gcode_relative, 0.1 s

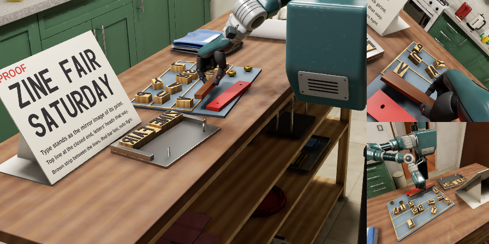R 436 -198 57, 0 0 -100, 99 12 0, 6, tips 15 34 124, 15 66 125, 7 45 62, -10 43 56, -22 42 51. Base. Camera -291 1236 664, 45 -79 -41, -88 -48 -5

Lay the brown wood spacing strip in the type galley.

G91 G1 X-0.7 Y5.6 Z3.5 A-0.1 B0.2 C-0.3 S0.0
